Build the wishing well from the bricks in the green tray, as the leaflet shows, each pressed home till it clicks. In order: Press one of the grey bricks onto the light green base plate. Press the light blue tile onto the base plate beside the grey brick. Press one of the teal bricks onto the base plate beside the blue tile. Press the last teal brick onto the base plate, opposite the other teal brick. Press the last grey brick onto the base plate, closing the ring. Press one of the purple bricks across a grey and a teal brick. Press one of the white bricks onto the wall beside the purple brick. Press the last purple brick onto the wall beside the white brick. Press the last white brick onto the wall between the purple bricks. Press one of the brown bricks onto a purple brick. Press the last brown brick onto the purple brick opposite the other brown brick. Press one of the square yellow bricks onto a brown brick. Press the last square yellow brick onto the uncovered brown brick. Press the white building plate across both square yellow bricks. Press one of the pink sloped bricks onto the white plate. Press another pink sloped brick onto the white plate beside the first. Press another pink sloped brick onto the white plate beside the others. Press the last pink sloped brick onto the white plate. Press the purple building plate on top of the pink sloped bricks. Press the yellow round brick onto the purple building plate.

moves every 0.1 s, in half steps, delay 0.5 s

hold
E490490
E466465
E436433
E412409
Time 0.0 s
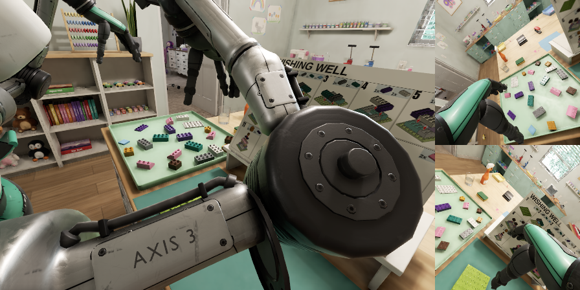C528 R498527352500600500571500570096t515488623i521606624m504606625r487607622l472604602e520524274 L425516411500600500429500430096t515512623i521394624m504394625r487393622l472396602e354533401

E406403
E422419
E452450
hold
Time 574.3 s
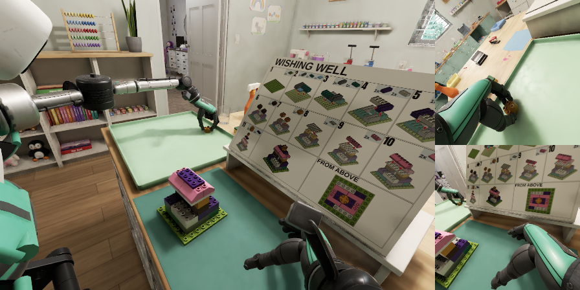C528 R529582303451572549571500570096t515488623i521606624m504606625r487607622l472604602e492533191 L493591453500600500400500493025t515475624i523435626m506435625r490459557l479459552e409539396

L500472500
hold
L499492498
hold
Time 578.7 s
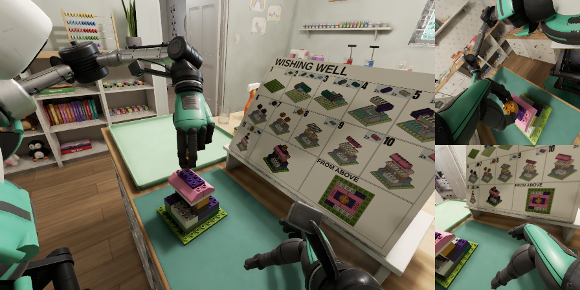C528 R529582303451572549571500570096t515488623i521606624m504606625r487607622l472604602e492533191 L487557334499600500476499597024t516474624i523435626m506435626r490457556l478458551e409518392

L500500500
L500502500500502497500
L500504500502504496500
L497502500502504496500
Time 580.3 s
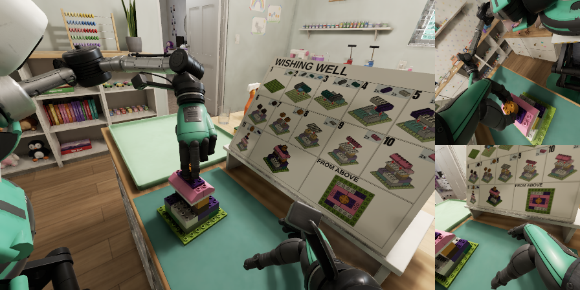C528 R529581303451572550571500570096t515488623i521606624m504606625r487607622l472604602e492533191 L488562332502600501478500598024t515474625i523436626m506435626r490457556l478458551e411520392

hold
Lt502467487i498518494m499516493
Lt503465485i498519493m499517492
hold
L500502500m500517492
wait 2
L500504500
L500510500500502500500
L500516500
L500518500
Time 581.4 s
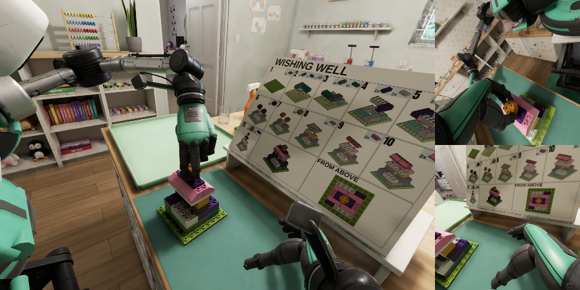C528 R529581303451572550571500570096t515488623i521606624m504606625r487607622l472604602e492533191 L488562332502600501478500598023t515473624i525436625m506435625r490457556l478458551e411520392

L500516500
L498518501
L498520501
hold
L501522502
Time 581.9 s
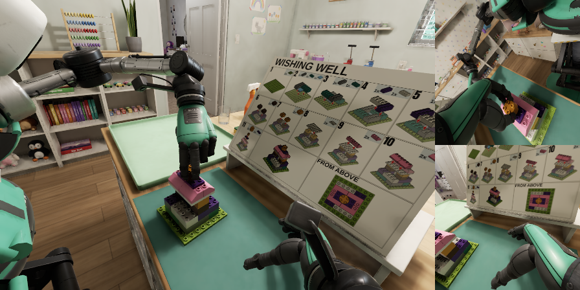C528 R528581303451572550571500570096t515488623i521606624m504606625r487607622l472604602e492533191 L488563332502600501479500598022t515474624i525437625m506436625r490457556l478458551e411521393

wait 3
L501506502
L500510503
L498510501
L498506501
hold
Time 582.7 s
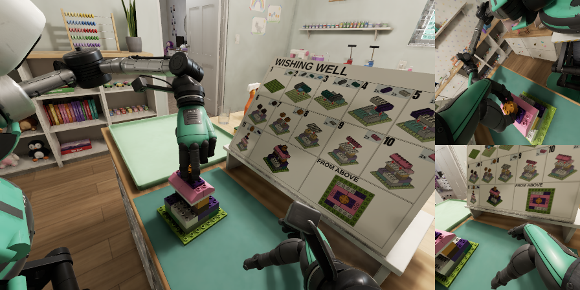C528 R528581303451572550571500570096t515488623i521606624m504606625r487607622l472604602e492533191 L488564332503600500479500598022t515474624i525437625m506436625r490457556l478458551e411521393

hold
L498504501t502481495i498509497m500509497
Lt499500500i500501500m500501500
L500502500t500501500i500499500m500499500
L500500500t500501500i500499500m500499500
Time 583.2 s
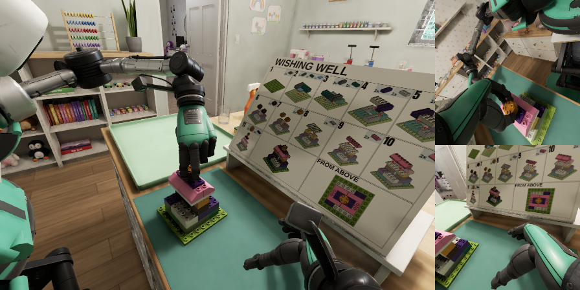C528 R529581303451572550571500570096t515488623i521606624m504606625r487607622l472604602e492533191 L488563332502600501479500598023t515474624i525437625m506435625r490457556l478458551e411521393

L500494503t500501500i500498500m500498500
L498488501t500502500i500497500m500497500
L500482500t500507500i500490500m500491500r500500503l500501503
L500478500t500506500i499490500m501491500r500501504
L500474500t500504500i499493500m501494500r500502507l501502506
L500472500i499498500l500501503e499484496
L499482498r500500504l500500503
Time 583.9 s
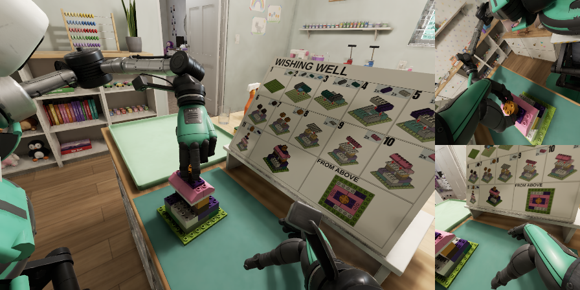C528 R529582303451572549571500570096t515488623i521606624m504606625r487607622l472604602e492533191 L488562333502600501479500598028t515477624i525434626m505433626r490457556l478458551e411521393

Lt500499500r500500502l500500502
Lr500500502
hold
L500500500r500500502l500500501
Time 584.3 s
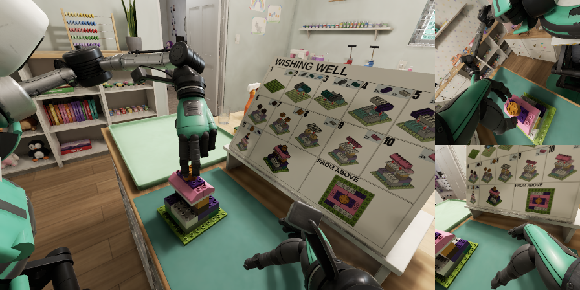C528 R529581303451572550571500570096t515488623i521606624m504606625r487607622l472604602e492533191 L488558333502600501479500598043t515482624i524424626m506424625r490459561l478460555e411519392

hold
Ll501501501
Ll501501501
L500500500
hold
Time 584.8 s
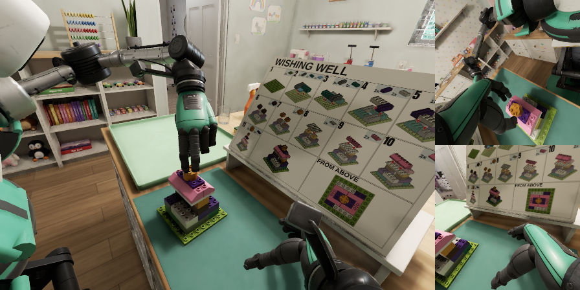C528 R529581303451572550571500570096t515488623i521606624m504606625r487607622l472604602e492533191 L488556332502600501479500598042t515482624i524424626m506424625r490459566l478460558e411518392

hold
L497492502t500506500i499495500m500495500
L494484505t500512500i499489500m500489500
L488474514500498500500t500516500i500484500m500484500
L481470528500494500500t500518500i500482500m500483500
L465478553500490500500t500518500i500484500m500482500e447492523
L453494573500484500500t500515499i500486499m500485500e426500532
L444500582498482501500e417508534
L442504586500482503500e417514530
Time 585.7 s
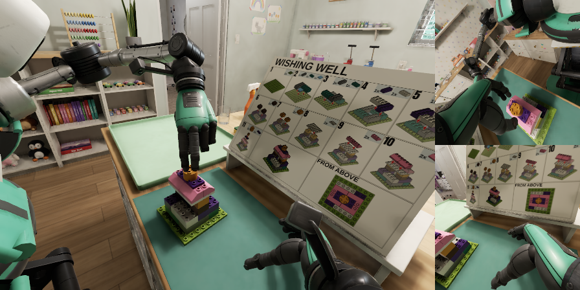C528 R529582303451572550571500570096t515488623i521606624m504606625r487607622l472604602e492533191 L487554333502600501479500598057t515489624i523417626m507417626r490459566l479461560e410517392

L444504587500482503500e419516523
L445498586501482502500e418512516
L444500584501482502500e425512511
L447502582500482503500e429516507
